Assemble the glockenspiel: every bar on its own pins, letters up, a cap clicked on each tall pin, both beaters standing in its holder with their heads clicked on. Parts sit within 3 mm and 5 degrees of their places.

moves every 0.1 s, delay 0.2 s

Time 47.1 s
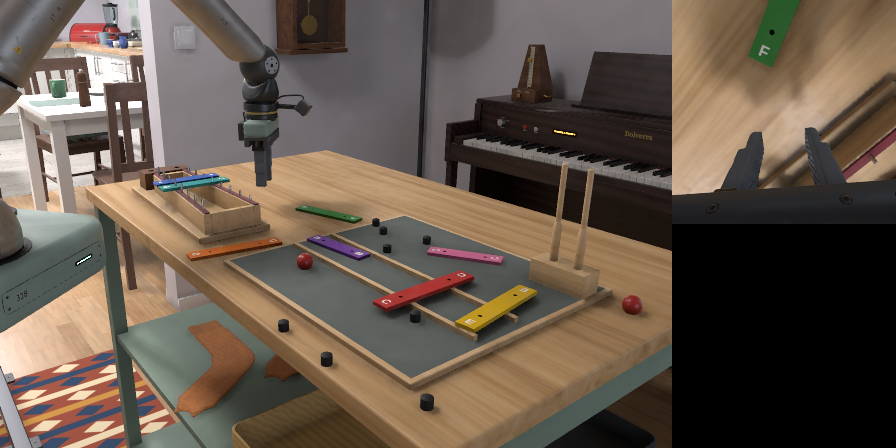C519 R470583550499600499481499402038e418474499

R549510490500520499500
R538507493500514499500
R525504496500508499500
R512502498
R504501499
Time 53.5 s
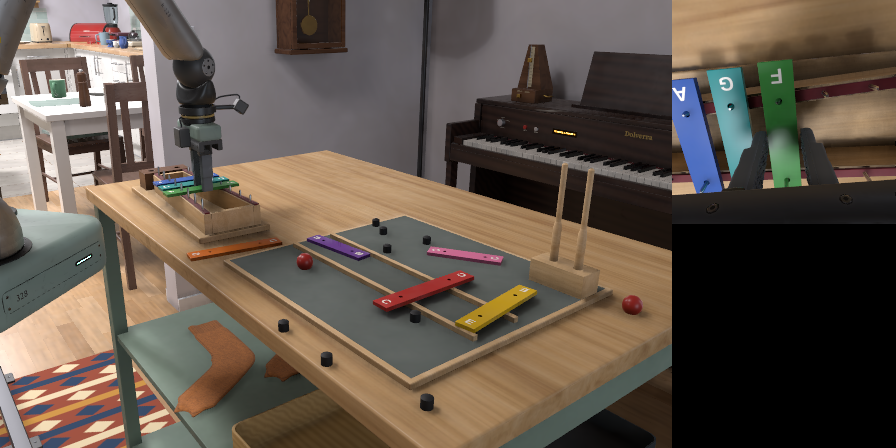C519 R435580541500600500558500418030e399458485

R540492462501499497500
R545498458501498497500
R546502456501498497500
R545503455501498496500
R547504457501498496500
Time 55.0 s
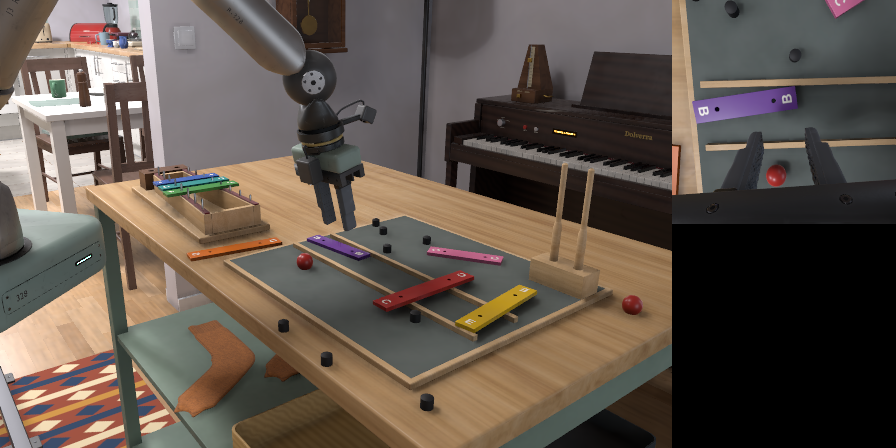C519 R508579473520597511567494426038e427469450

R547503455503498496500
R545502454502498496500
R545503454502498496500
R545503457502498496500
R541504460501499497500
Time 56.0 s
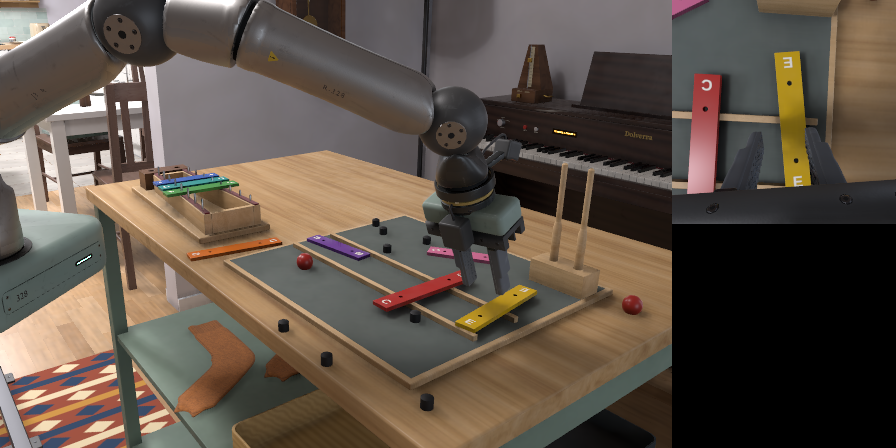C519 R552584431528594519572493431038e449504428

hold
R501503500500500499500
R503509501499500499500
R504514502499500499500
R505515503
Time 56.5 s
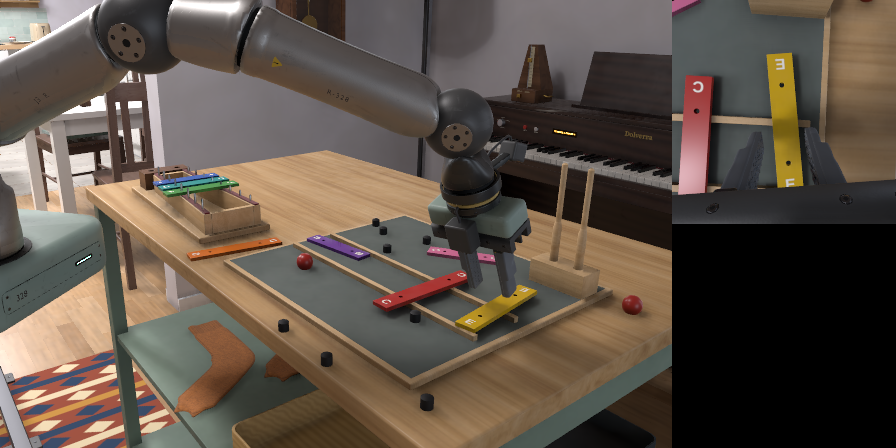C519 R552584431529594519572491431038e449505428

R504512502
R503510502
R502505500500500500462
hold
R500501500
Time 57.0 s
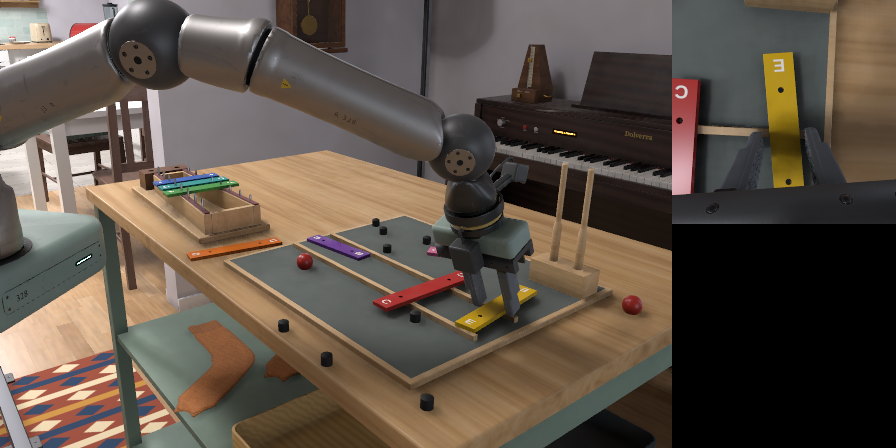C519 R554591432530594518572491431038e451509429

hold
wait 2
R500494500
R498486501
R488480509
R477478520500501500500
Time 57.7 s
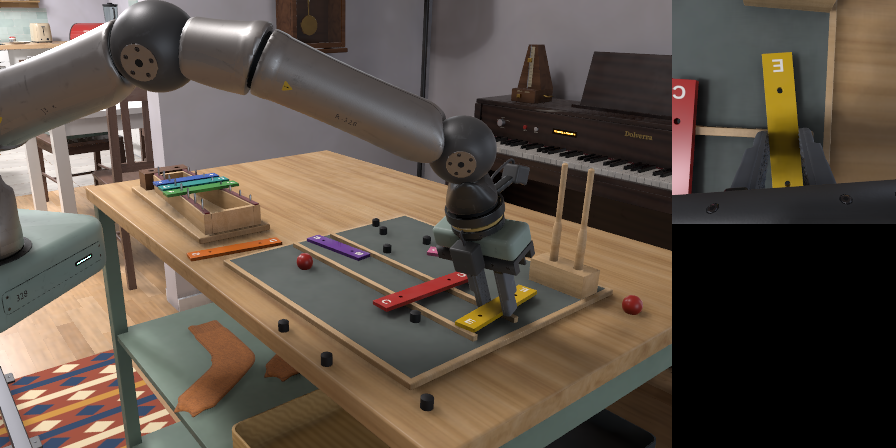C519 R554590432530594518572491431027e451507429

R465480532
R457486540500502500500
R454490543
R453493543500502501500
R452495542500502501500
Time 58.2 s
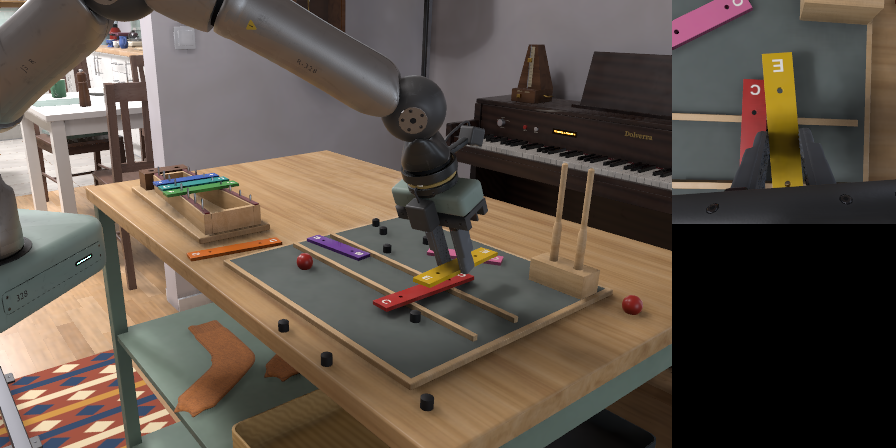C519 R537580447531593517570490429027e437482435

R452495542500502501500
R452495542500502501500
R453495542500503501500
R454496540500503500500
R455497539500502500500
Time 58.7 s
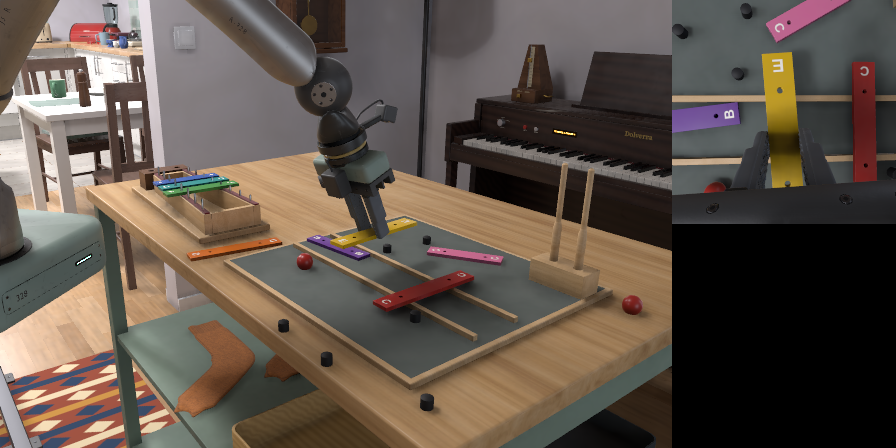C519 R510577471531594516567490426027e421465449

R453497540500502501500
R452497542500503501500
R453496543500503500500
R454494543500502500500
R454493542500502501500
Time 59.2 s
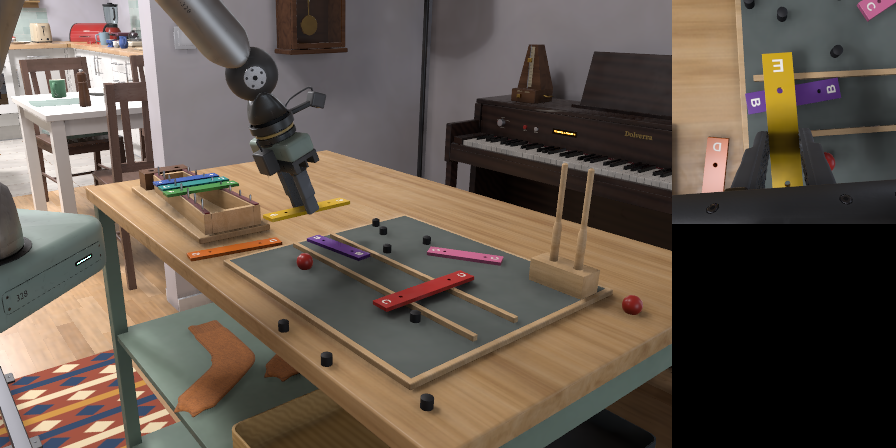C519 R483575493532594514562490422027e404455463

R455493543500503501500
R455495544
R454498545500502500500
R455498543
R458498539500501500500
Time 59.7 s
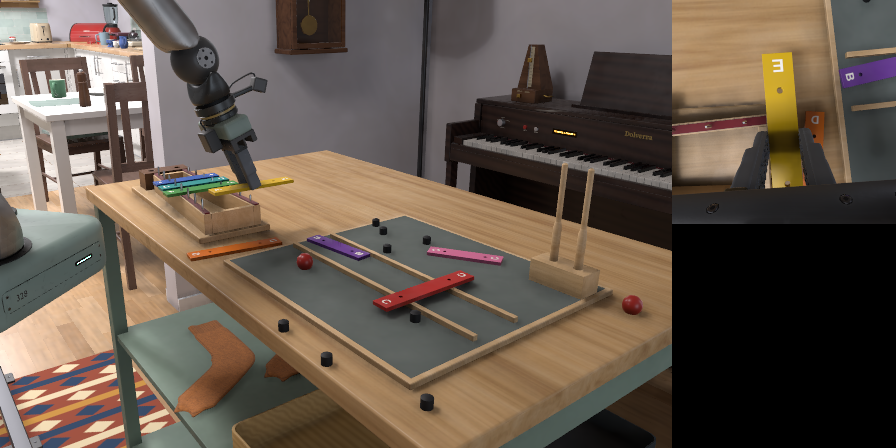C519 R458572517533594512559490420027e388451473

R467504528
R478509518501501501500
R489507508
hold
hold
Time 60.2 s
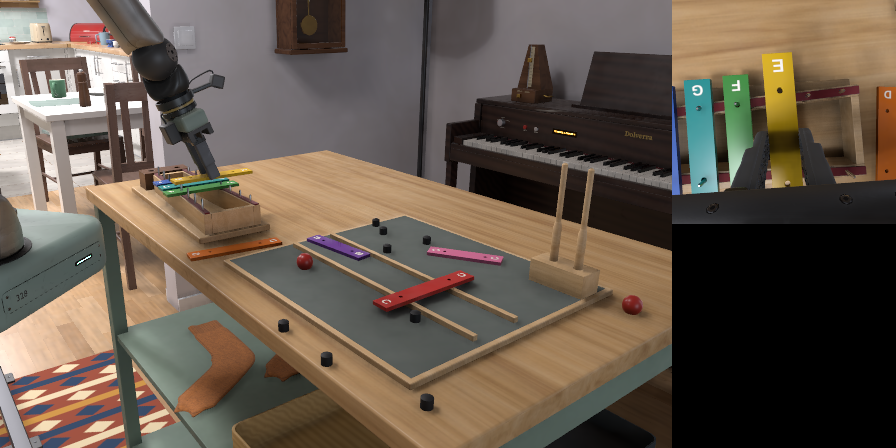C519 R440574533533594512557490419027e383451478

hold
hold
R500502500
R499505500500500499500
R499507500
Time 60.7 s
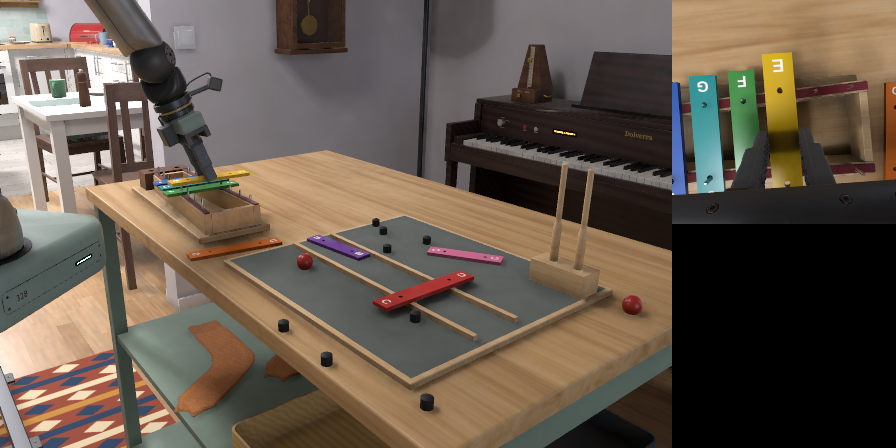C519 R439574533532594512557491419027e384452478

R499506500
R499506499
R499505499
R500505499
R501505499
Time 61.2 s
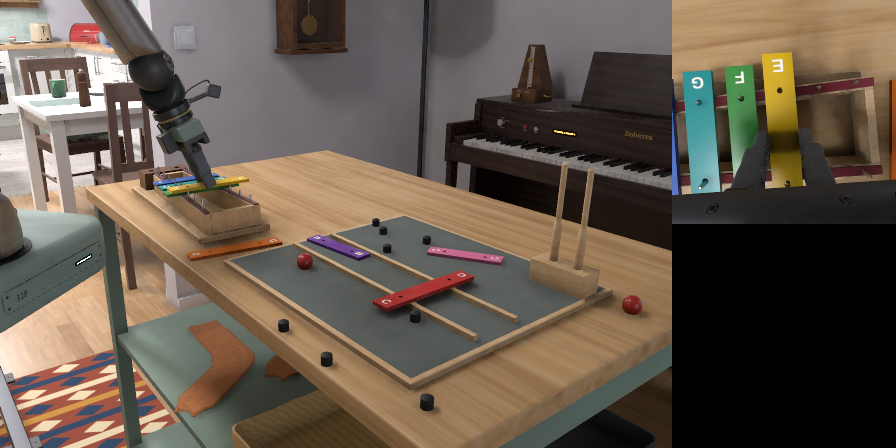C519 R439578533533594512557490419027e384452481

R501505499
R501505499
R500505499
R500505499
R500504499
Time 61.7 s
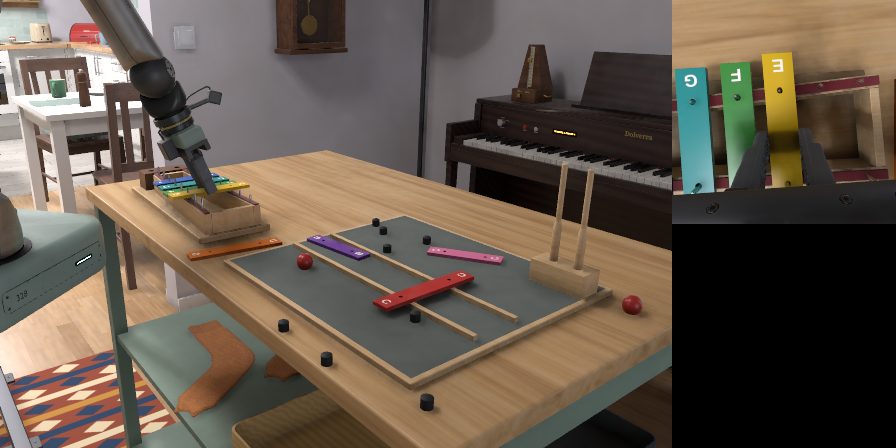C519 R439581532533594512557490419027e386453483

hold
hold
R500500500500500500500
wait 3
R500500500500500500514
R500501500500500500503
hold
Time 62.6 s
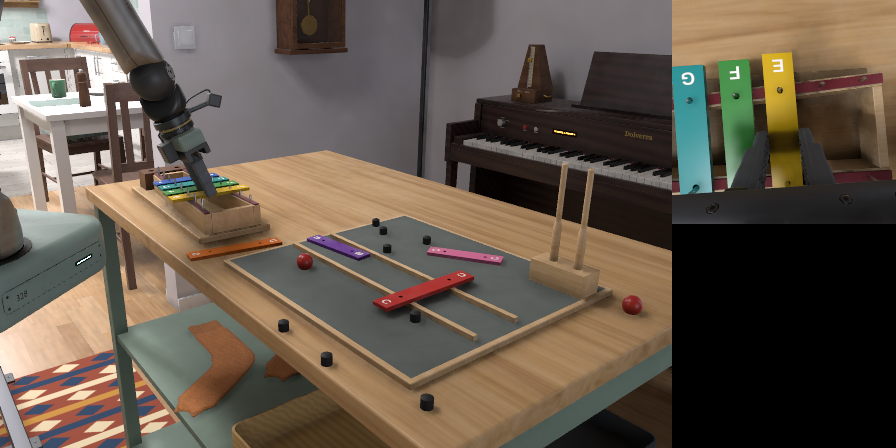C519 R439582532533594512557491419029e386453484

R500496500
R501488498
R505482491499501502500
R512481479498502504507
R521485463497503507500
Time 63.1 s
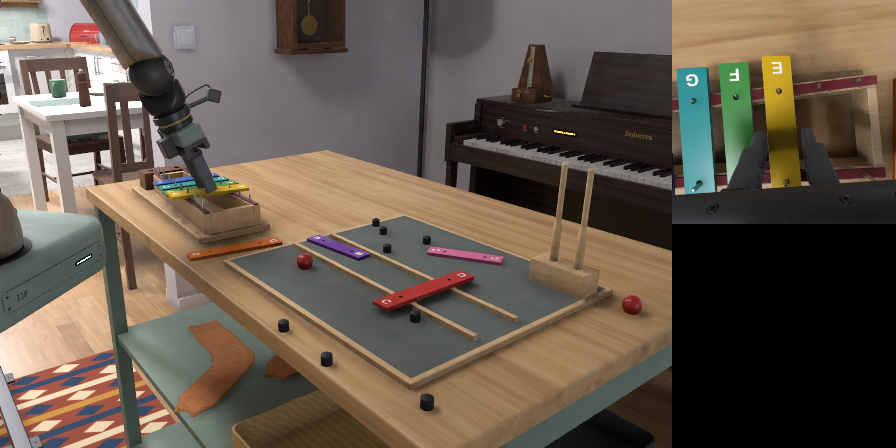C519 R439577532532594512557491418033e385452479

R526491451495504511500
R525499450495504513500
R523506450496504513500
R522516455496503512500
R519525462496503511500
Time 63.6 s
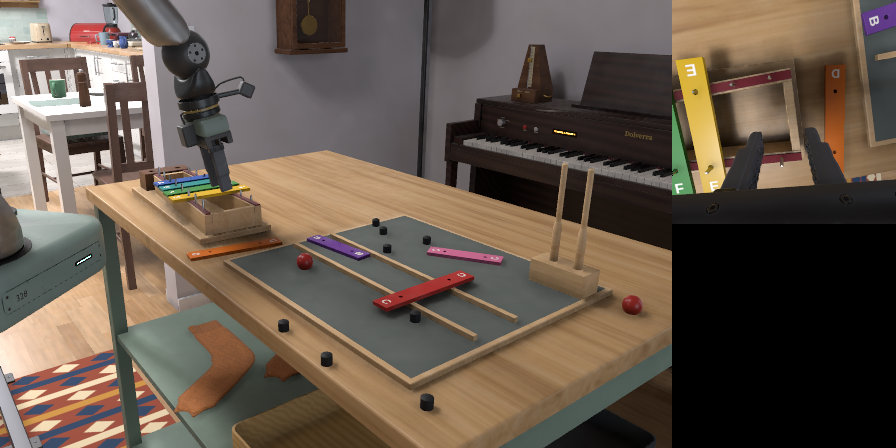C519 R452574507513599504553496415038e391452470

R512528475497503508500
R505527488499502505500
R502518496
hold
R499500500499500500500
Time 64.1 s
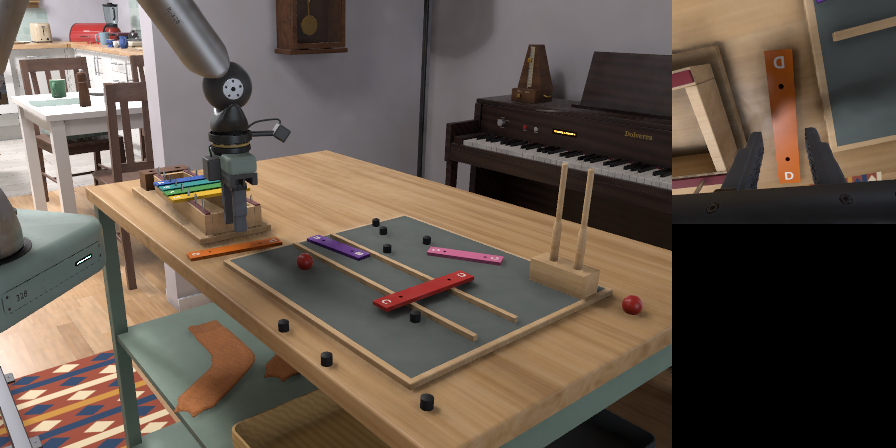C519 R458587495499600500550500413038e407458471

hold
hold
R500508501
R499516502
R499518502
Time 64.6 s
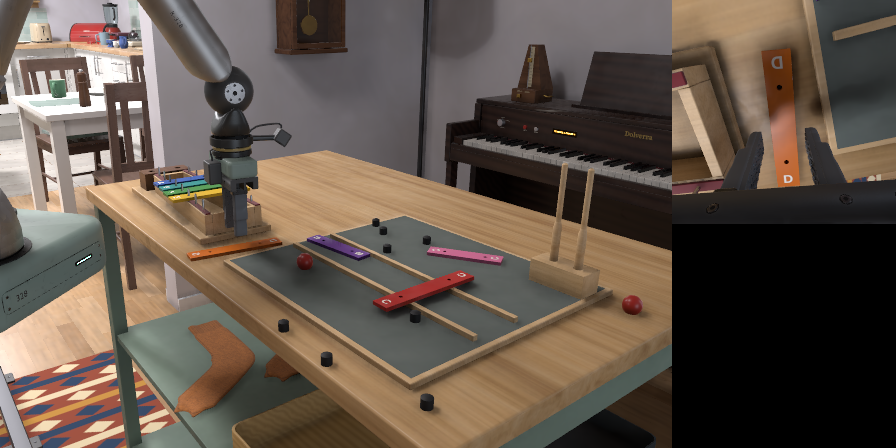C519 R458589495499600499549499413038e408458472

R499516501
R500512501
R500508500500500500462
hold
hold
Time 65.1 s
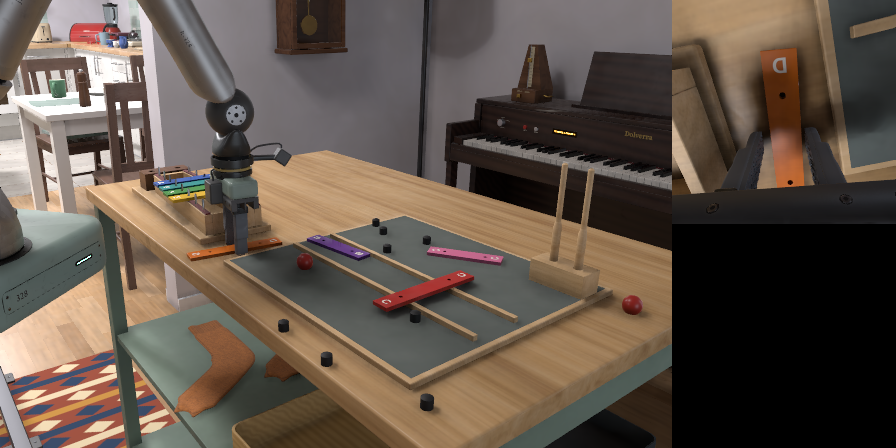C519 R458596496499600499550499413035e414462475

R499502501
hold
hold
R499494500
R499486500
R499475501
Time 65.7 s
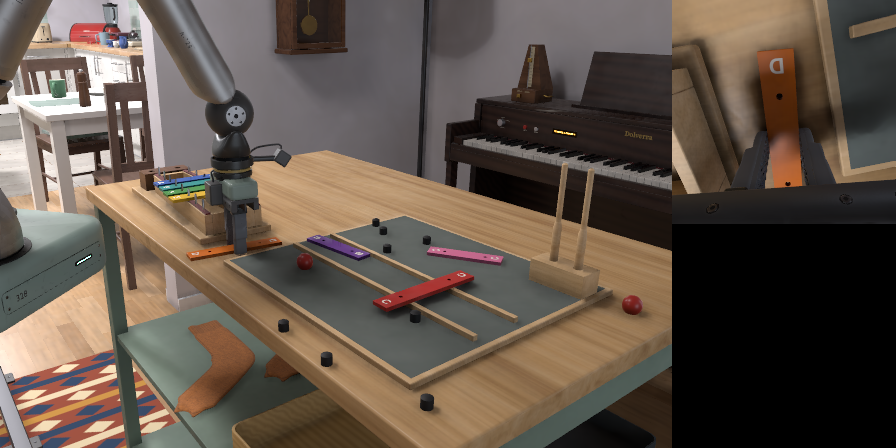C519 R458595496499600499550499413027e413461474

R498467505500499500500
R495460514500497500500
R491458524500496500500
R486468536500496500500
R483481544500496500500
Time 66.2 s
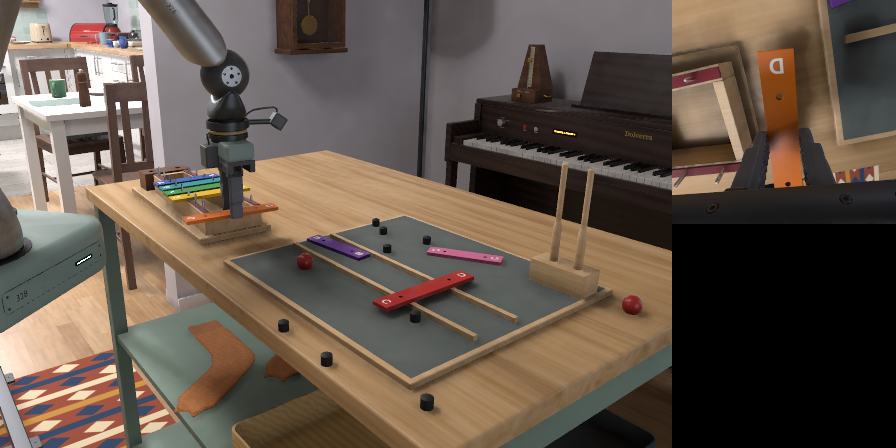C519 R455577502500600499553499415027e399454471

R482494544500496500500
R484502540500497500500
R489509529
R494511517501499500500
R497507507
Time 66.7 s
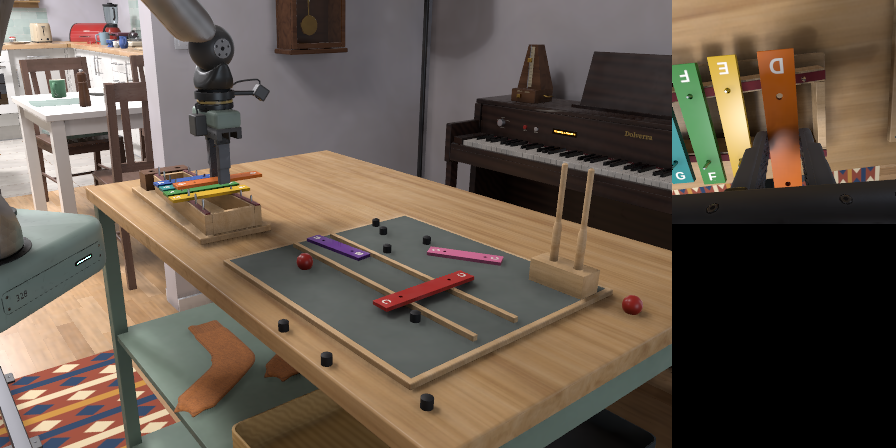C519 R446574523500600498558499418027e397455477

hold
R500500500
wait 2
R501501498
R501503497
R501503497
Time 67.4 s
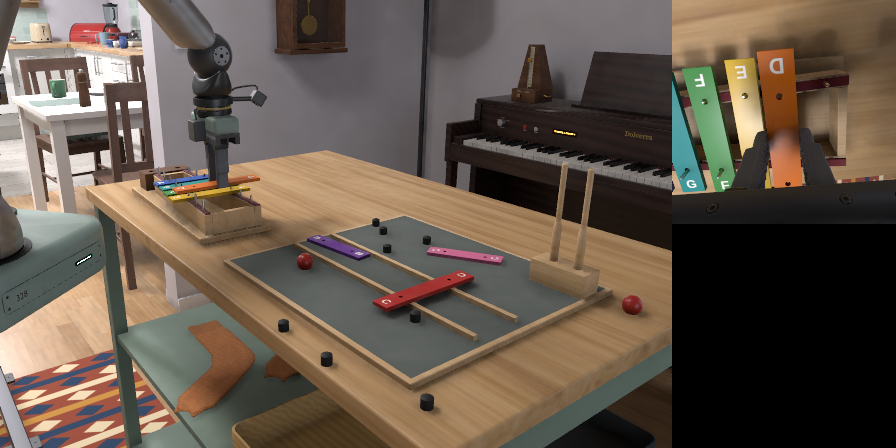C519 R446576525500600500558500419027e398456478

hold
R500502499
R500505500
R500506500
R500505500
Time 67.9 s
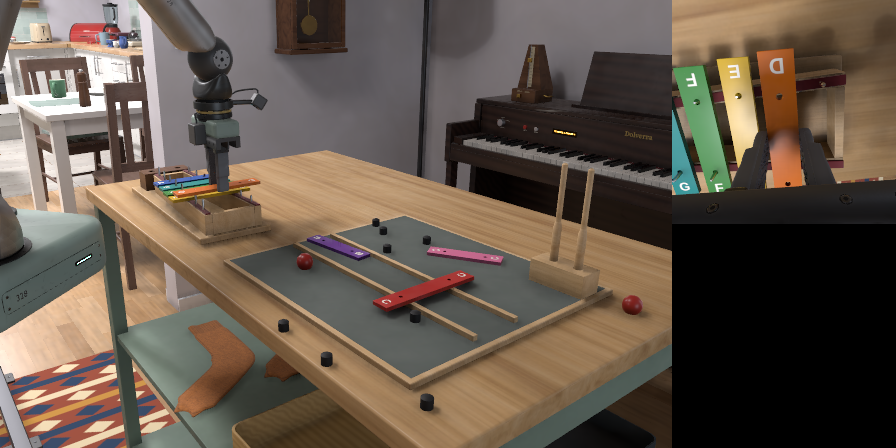C519 R446578524500600500558500419027e399456479

R500505500
R500506499
R500505500
R501504500
R501504501
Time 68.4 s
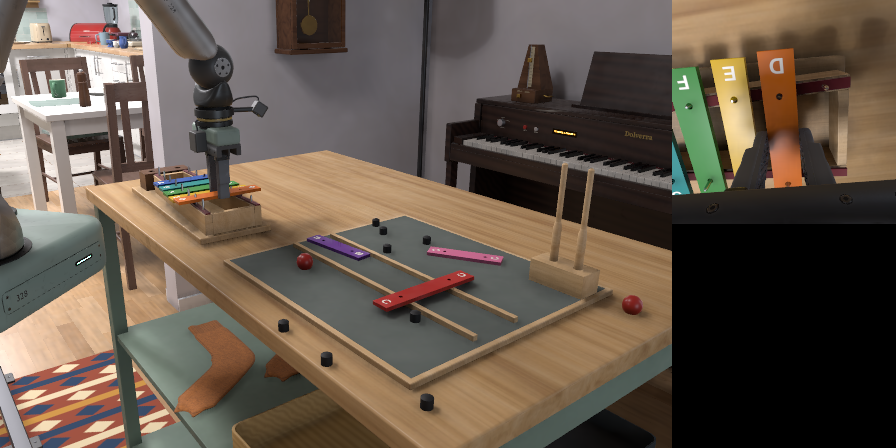C519 R446581524500600500558500419027e401457480

R500504500
R500502500
hold
hold
hold
R500501500500500500515
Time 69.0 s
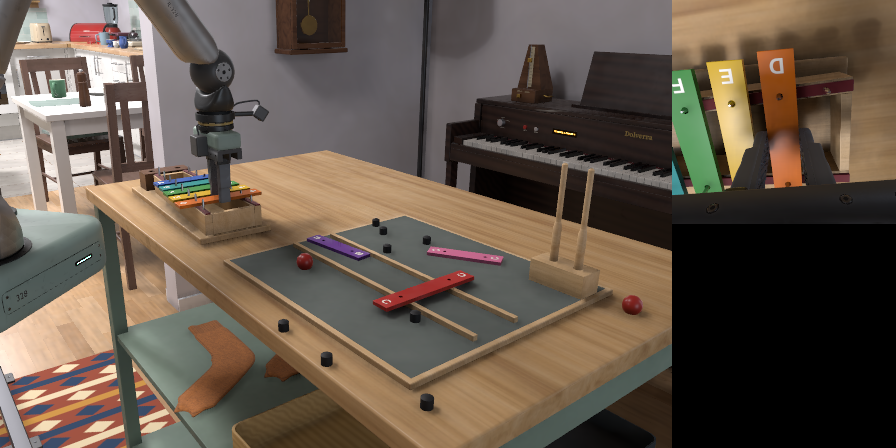C519 R446582524500600499558499419027e402458481

R500501500500500500503
R500497499
R498489500
R502484492500504501500
R511483479499513502500
R521487468498522503508
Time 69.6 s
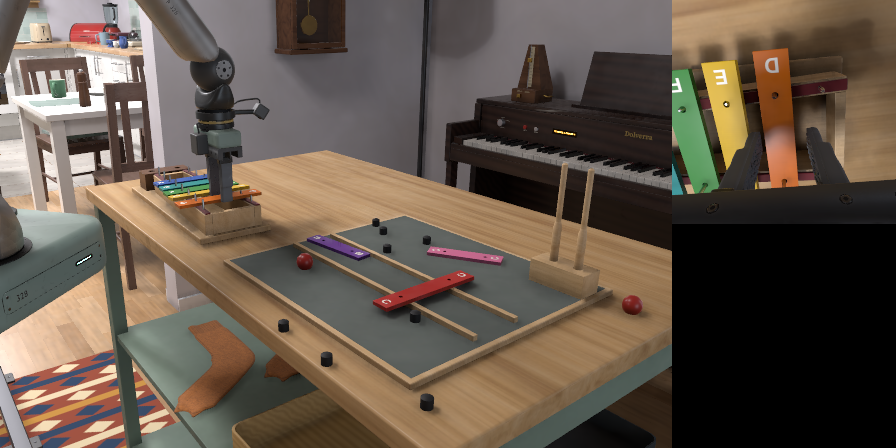C519 R447579523500600499557499418032e400456478

R527494463498529505500
R527501462499532506500
R525503463500533506500
R522504465500533506500
R520504469500533505500e515506497
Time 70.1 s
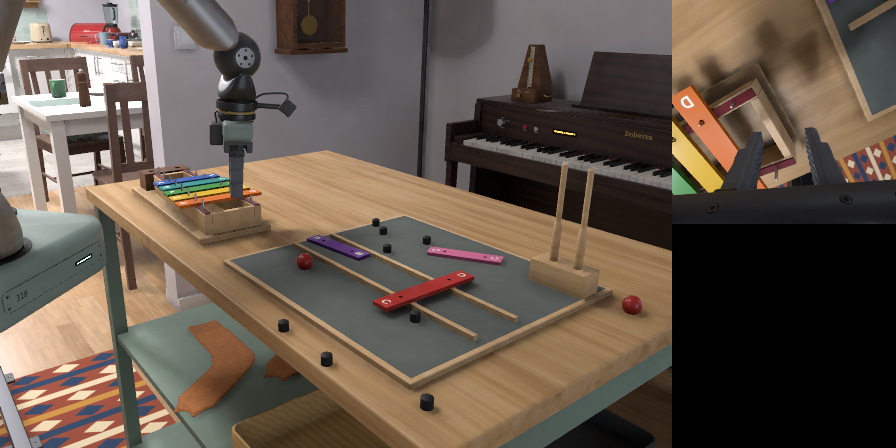C519 R459575505491600499511500401038e405457473

R519505471501533505500e515507497
R519504472502533505500
R520504472503533505500
R520503473503533504500
R520503473504533504500
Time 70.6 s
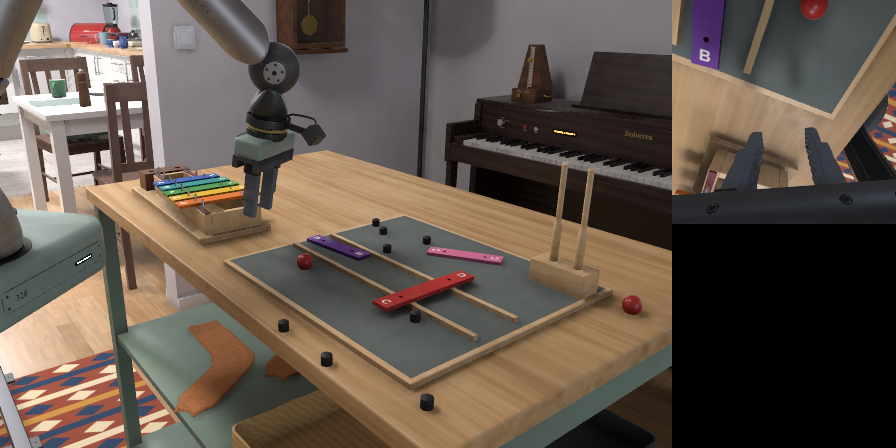C519 R471578488483598510449500414038e414461470

R520503472505533503500
R520503473505533502500
R520503474505533502500
R522504474505532502500
R524503473505533501500
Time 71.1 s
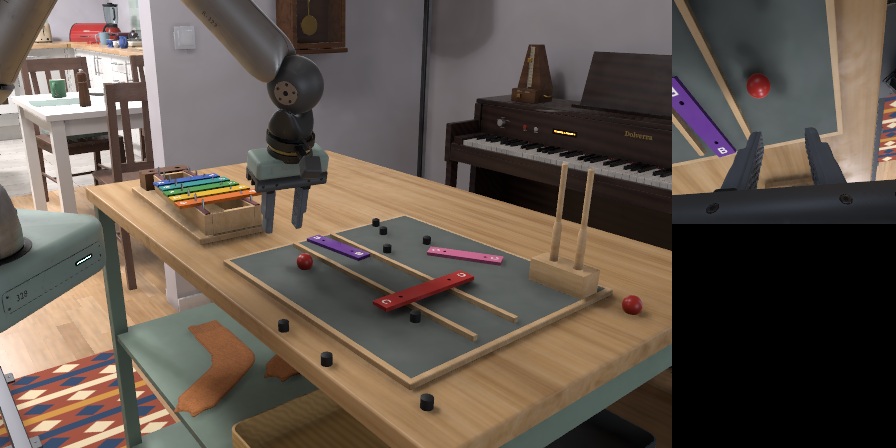C519 R482579473489595528407500463038e421465463

R524502472506533500500
R525501471506533498500
R526502468505533498500
R528503464505533498500
R531504460505532497500
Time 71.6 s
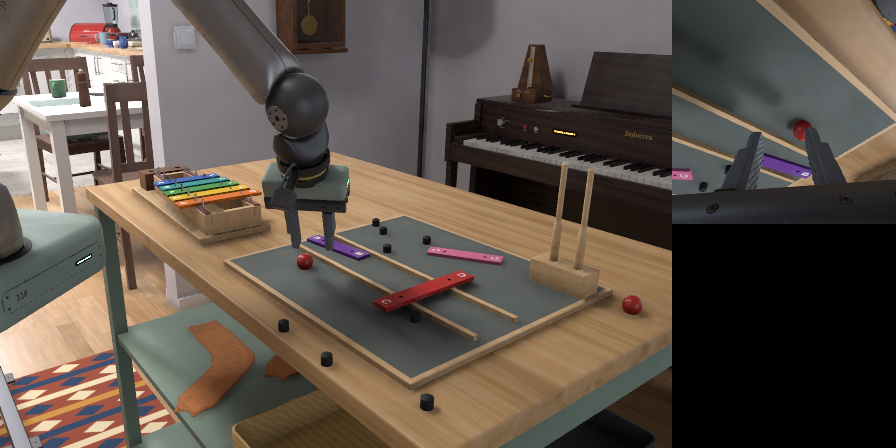C519 R496581457511591540403500526038e425468455

R533505458504532496500
R531505461503527496500
R524504468502519497500
R515502479501511498500
R506500491500504499500
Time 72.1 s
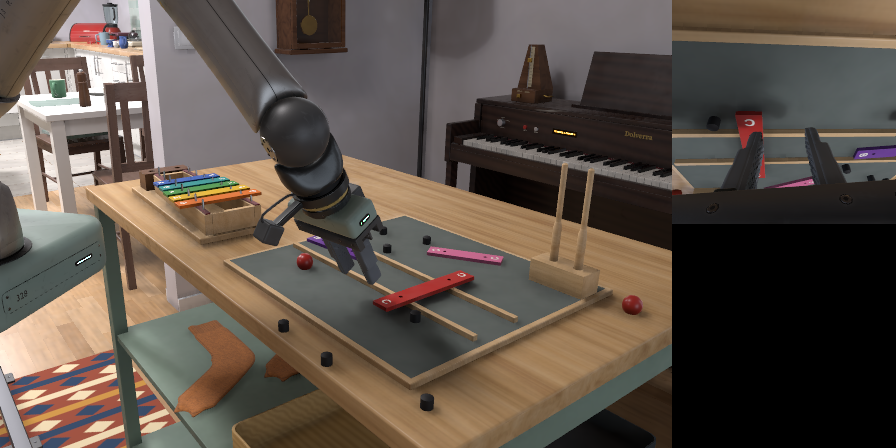C519 R513583436537587534433500574038e431473448

R501500498
hold
hold
hold
R504508504
R508516508
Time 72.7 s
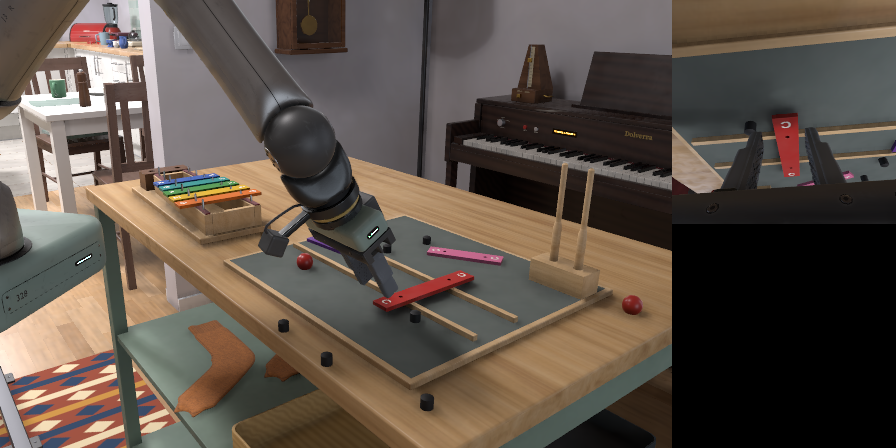C519 R515584432540586531438500578038e432474447

R509518508
R507515506
R505512505
R503508502500500500462
hold
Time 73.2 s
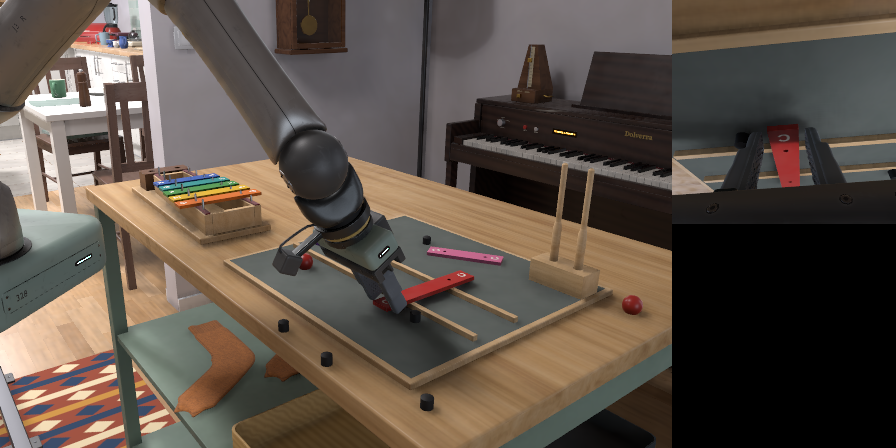C519 R519592435539586532438500578038e437479447

hold
hold
R501500500
hold
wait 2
R499496500
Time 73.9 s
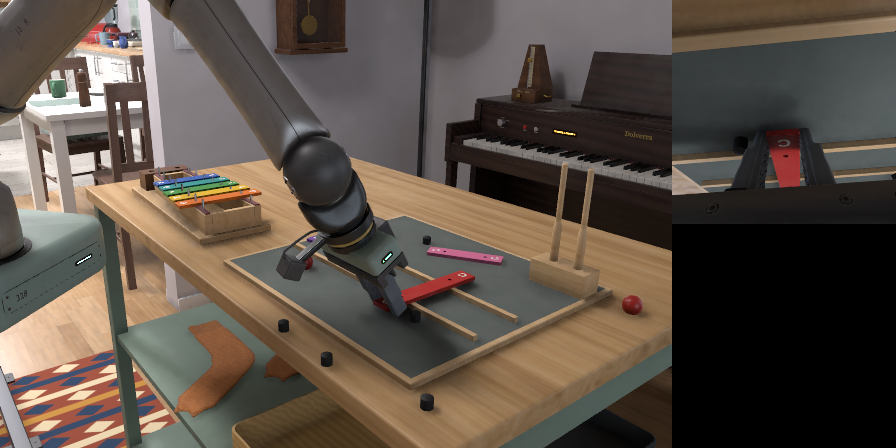C519 R520593435539586531438500578027e438480447

R499491500
R499485501
R499483501
R499488501
hold
hold
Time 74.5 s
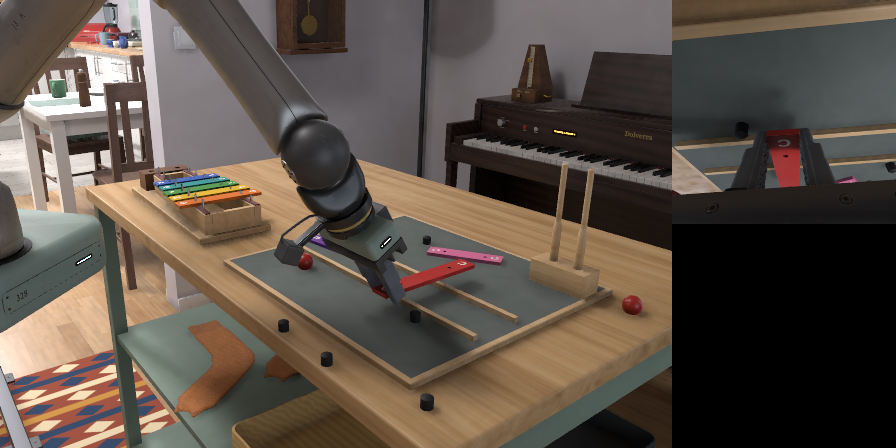C519 R519586436539586531438500578027e435476449

hold
R501486499497493503500
R501471498493485507500e500499515
R504465498489478510500e505504518
R510465498486472512500
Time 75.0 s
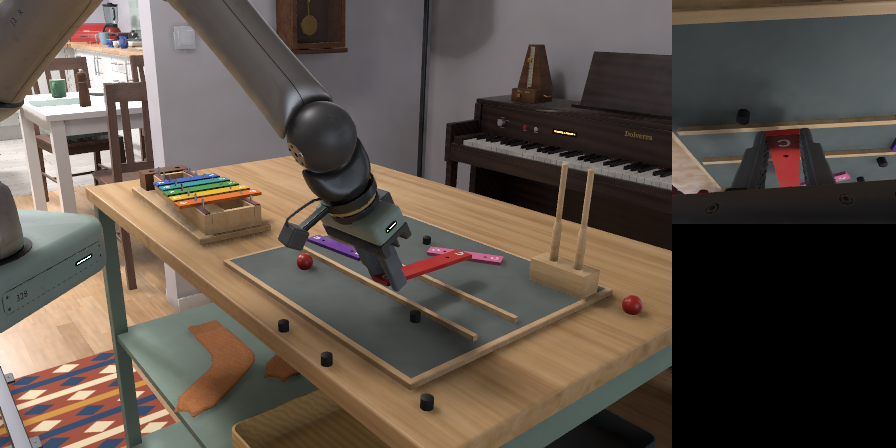C519 R519580435531590531429500571027e434476452

R516469496483470511500
R521474495482470509500
R524478497481471507500
R526482498480471505500
R527484498480470502500
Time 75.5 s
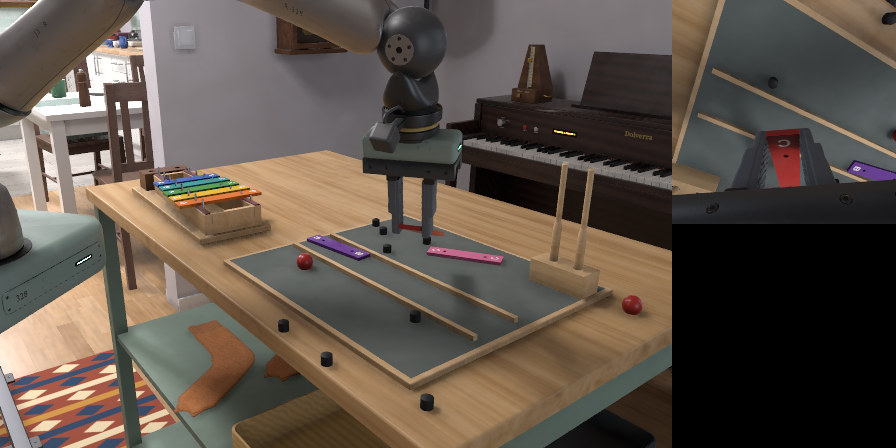C519 R528563433501600508402500522027e444487458

R528486496480470499500
R529486496480470497500
R530487497480471495500
R532488497481471493500
R532489497482470491500
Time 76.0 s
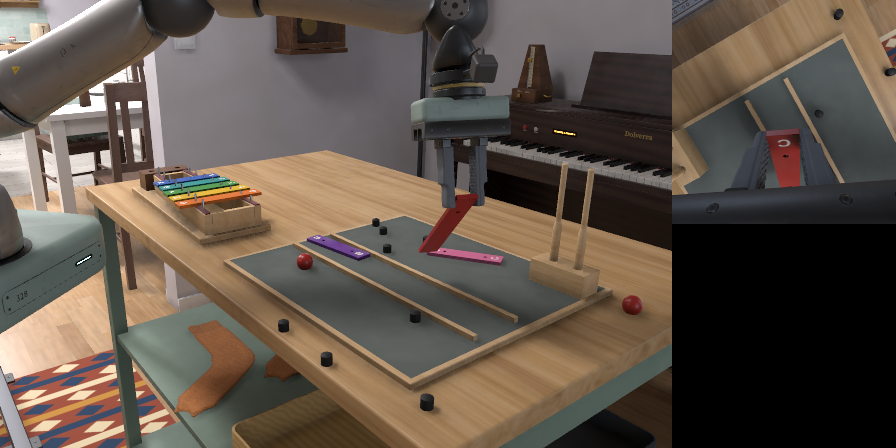C519 R544555432510595471406499465027e449495465

R534489499484470488500
R535487501485470486500
R536487502487470485500
R537488503488470483500
R537488504491470481500
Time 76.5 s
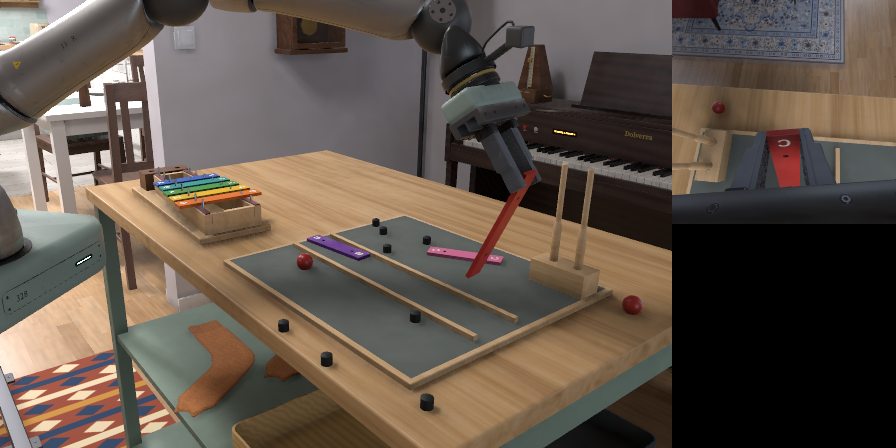C519 R564549432551576461441498420027e445490470

R535489505493470482500
R530490504496475484500
R526492504498479485500
R524493505499481486500
R523495505500482488500
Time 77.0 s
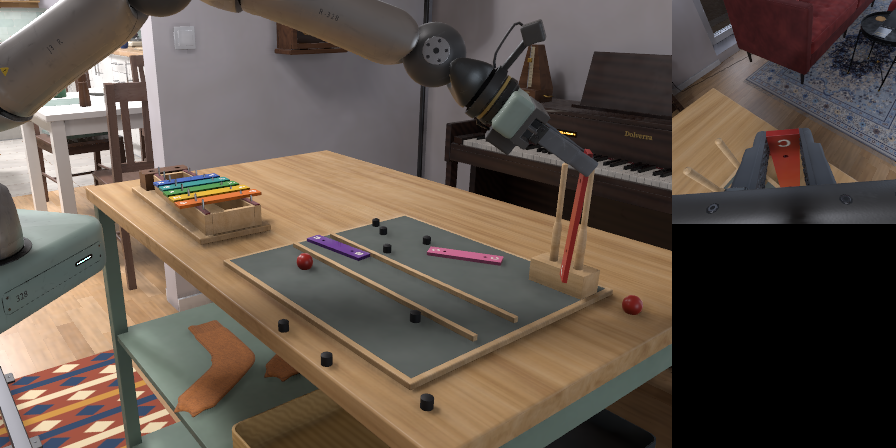C519 R582544435585551488487498401027e445489451

R523497505501483489500e507535445
R523498504502484488500
R523499504502484488500
R518507500503485488500
R512515502504485489500
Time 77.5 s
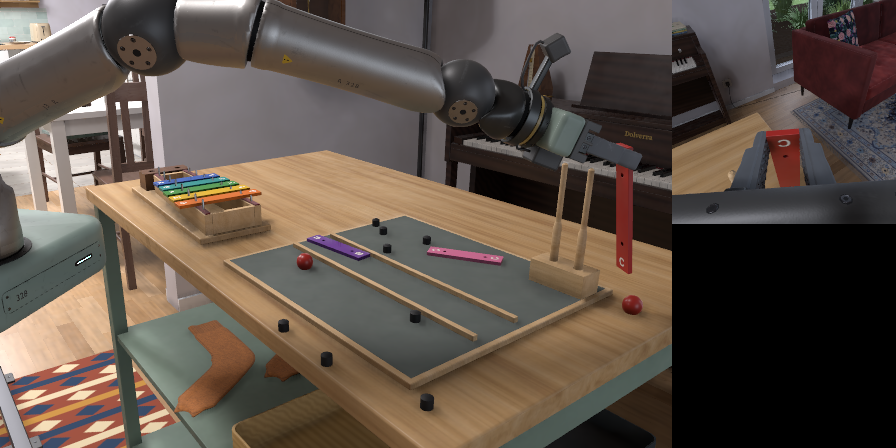C519 R595543438593532516518498402027e451511425

R507513498503490492500
hold
hold
hold
hold
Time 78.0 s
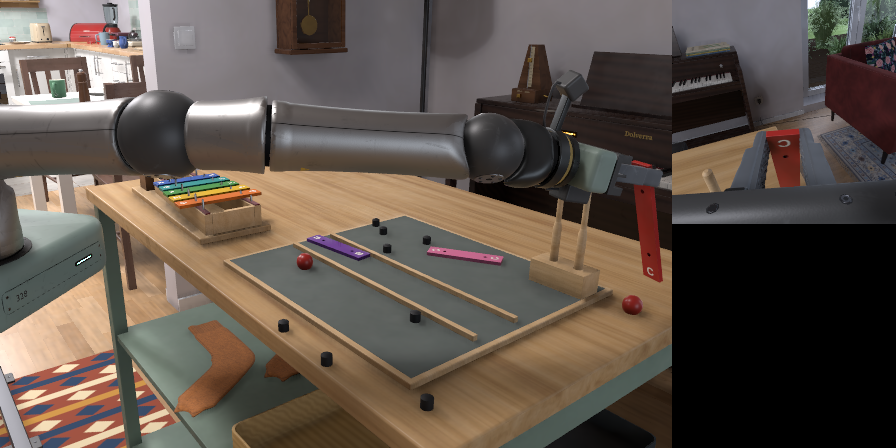C519 R598548438593521531532498405027e454532419

hold
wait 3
R500508501
R501517502
R501520500
R500518499
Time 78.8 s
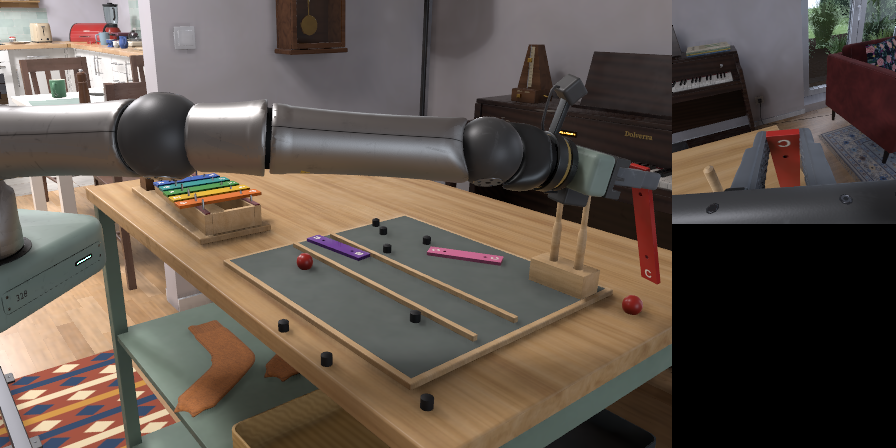C519 R599551439593521531532498405027e454534419

R499514499
R499510500
R496504499500500501500
R494501498
R494500497499499501500
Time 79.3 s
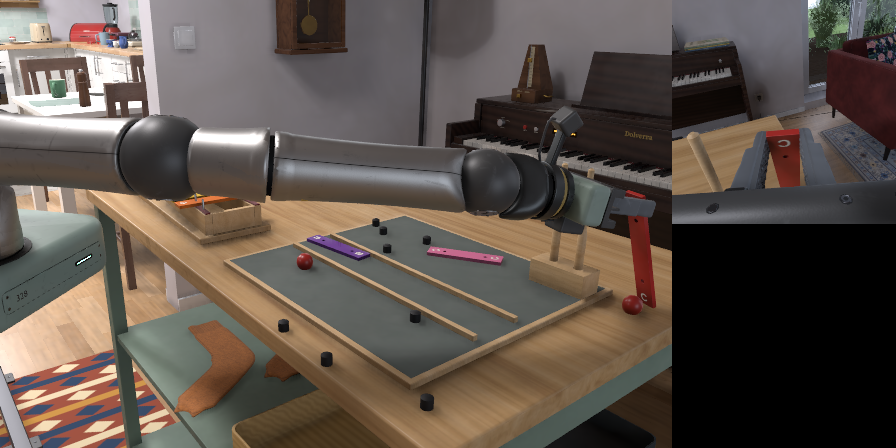C519 R598558438593522531532499405027e454538418

R495500497499497501500
R494499497500496501500
R493498496500496501500
R493499496499495501500e498497495
R493499496499493501500e500497499
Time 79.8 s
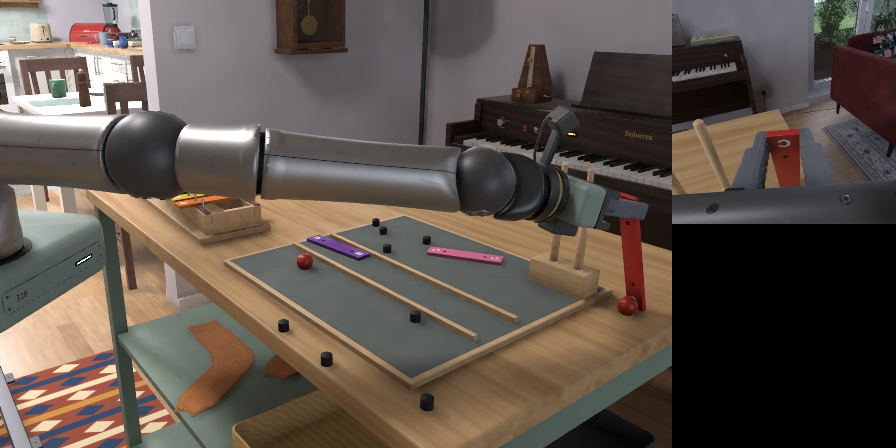C519 R594558436590524535537498407027e451537413

R491499494499493502500e498499496
R490499495500494502500
R493500497
R498501500500499500500
hold
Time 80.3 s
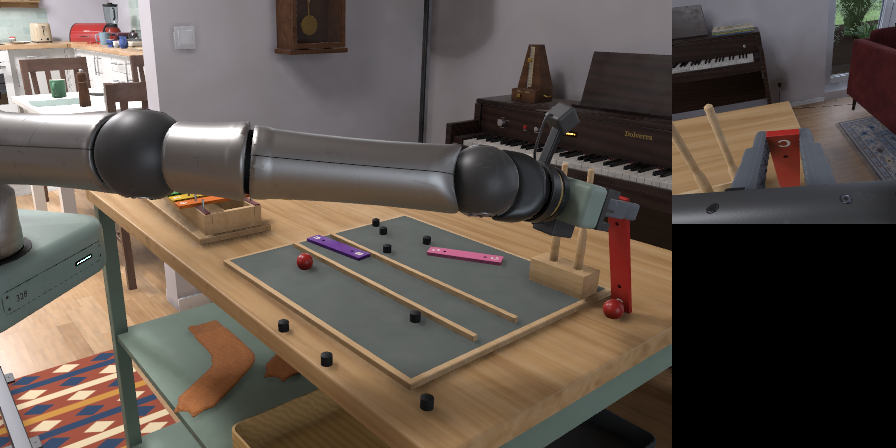C519 R590558434586527544546499411027e450536411

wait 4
R500500499
hold
hold
hold
R498499498500498500500
R494499495500497500500
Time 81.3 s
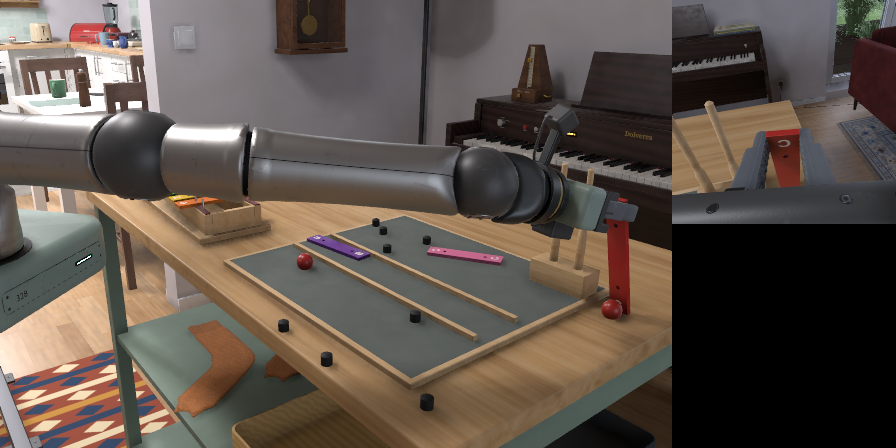C519 R590558434586527544547498411027e450536411

R491499493499495501500
R489498492499494501500
R488499493499494501500
R487500492499495501500
R487500491499496501500
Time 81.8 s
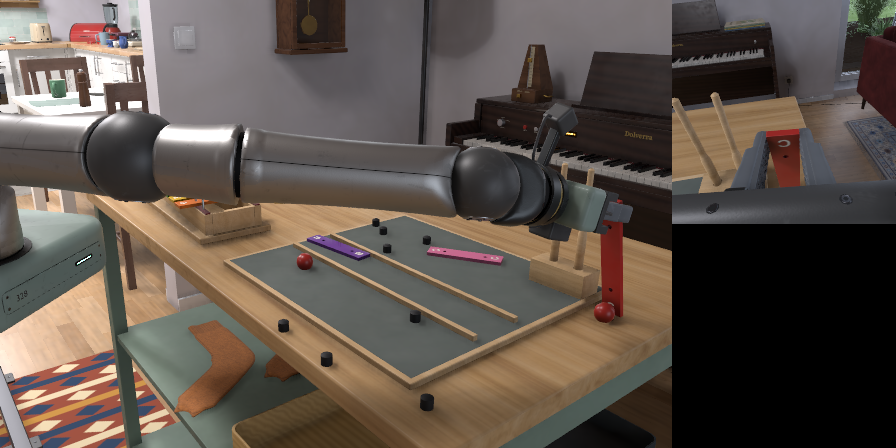C519 R586557431581528551553498416027e448536408

R487500491500496501500
R488500492500497501500
R489501492499498501500
R490501493
R494500495
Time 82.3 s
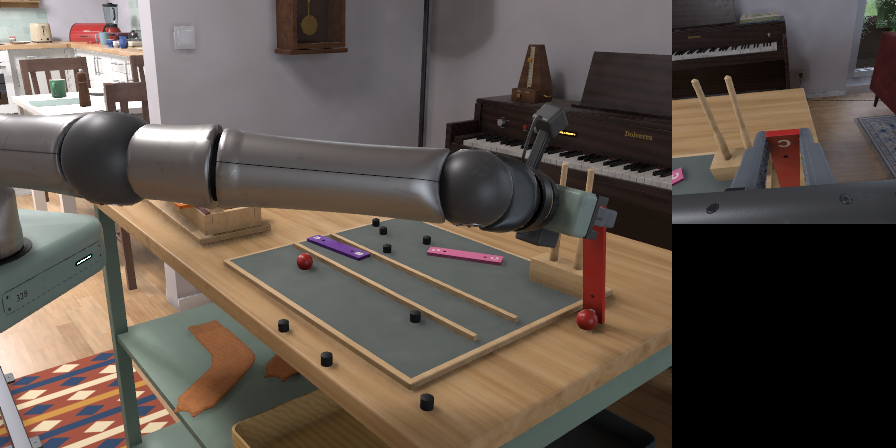C519 R579557426577530556559498419027e444534401

R499498500
R503495503
R504489503
R502483500
R501488500
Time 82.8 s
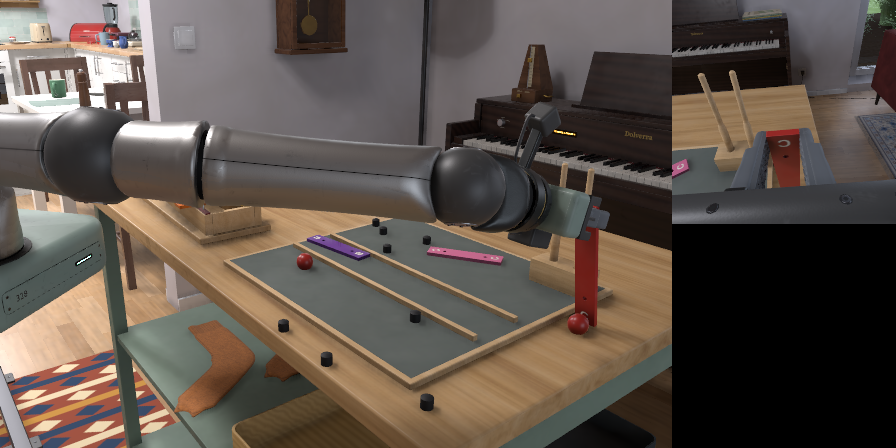C519 R578556425576531556560498420027e443533401

R501496500
hold
hold
R494490506499500502500
R487481513497500505500
